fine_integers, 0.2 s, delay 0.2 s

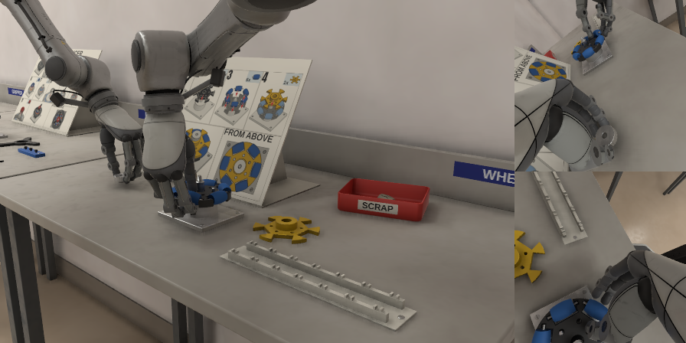R 459 110 852, 35 36 -87, -47 -73 -49, 32, tips 14 26 134, 26 74 135, 7 74 135, -11 45 66. L 397 400 824, 0 0 -100, -54 84 0, 21, tips 15 -31 134, 26 -70 135, 7 -66 134, -11 -46 60. Camera 243 -661 1114, 39 88 -26, 91 -40 0
45933,11048,85248,-25402,7835,-3270,3214,1449,2569,13399,2583,7413,13541,682,7392,13523,-1089,4541,6646,39738,40039,82442,8776,-30142,34,2110,1529,-3066,13409,2573,-7003,13465,707,-6589,13392,-1077,-4625,5983

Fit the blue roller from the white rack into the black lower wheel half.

46013,10952,85669,-25075,8358,-2250,2319,1551,3150,13431,2548,6889,13516,683,6971,13526,-1088,4334,7102,39755,40010,82451,8773,-30139,41,636,1130,-6021,12354,2224,-4800,12566,708,-6000,13204,-1075,-4629,5977
